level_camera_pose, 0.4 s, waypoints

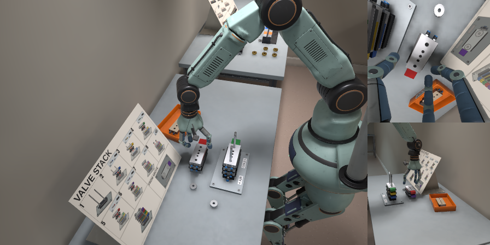R -18 776 713, 0 100 0, -95 0 31, 51, tips 0 -73 146, 12 7 146, -12 6 146. Base. Camera 887, -4 68 73, 100 6 0
R496694428500600500405500531051t500500500i500500500m500500500 B500500500

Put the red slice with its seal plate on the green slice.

R496709428501600500405501531051
